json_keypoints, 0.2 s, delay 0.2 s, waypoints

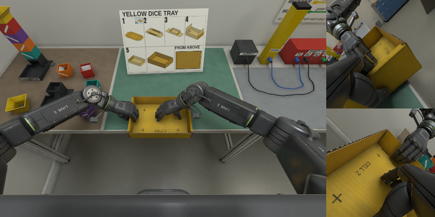R 457 -26 813, 0 2 -100, -6 100 2, 81, tips 13 -11 103, 18 89 104, 3 90 105, -11 90 102, -23 87 86. L 447 140 821, 0 -16 -99, 1 99 -16, 3, tips 14 -34 102, 19 -50 105, 4 -50 105, -10 -51 101, -23 -52 92. Base. Head 0 57. Camera 122 1 1425, 54 0 -84, 0 -100 0
{"right": {"points": [456.7, -28.0, 933.3, 460.1, -75.8, 812.4, 454.3, 24.6, 814.3], "thumb": [12.6, -11.0, 103.0], "index": [18.1, 89.2, 104.2], "middle": [3.0, 89.6, 105.0], "ring": [-10.8, 90.3, 102.4], "little": [-23.1, 87.4, 85.6]}, "left": {"points": [447.5, 158.9, 939.8, 447.6, 151.6, 819.5, 447.4, 128.4, 823.2], "thumb": [13.7, -33.8, 102.2], "index": [18.5, -49.7, 104.7], "middle": [3.9, -50.1, 105.0], "ring": [-9.9, -51.1, 101.4], "little": [-22.7, -51.9, 91.8]}, "base": [0.0, 0.0, 0.000], "head": [-0.001, 1.001]}

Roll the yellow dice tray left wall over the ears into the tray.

{"right": {"points": [456.7, -27.8, 929.8, 460.0, -77.6, 809.7, 453.9, 22.8, 810.0], "thumb": [12.7, -10.8, 103.5], "index": [18.0, 89.2, 104.4], "middle": [2.6, 84.6, 106.7], "ring": [-10.8, 90.5, 102.4]}, "left": {"points": [446.9, 133.5, 934.5, 447.2, 148.0, 814.9, 447.1, 128.0, 814.2], "thumb": [16.4, -55.9, 90.7], "index": [16.8, -33.4, 97.3], "middle": [3.8, -42.9, 100.9], "ring": [-9.7, -48.3, 100.5], "little": [-22.0, -49.1, 91.2]}, "base": [0.0, -0.1, 0.000], "head": [0.015, 0.995]}
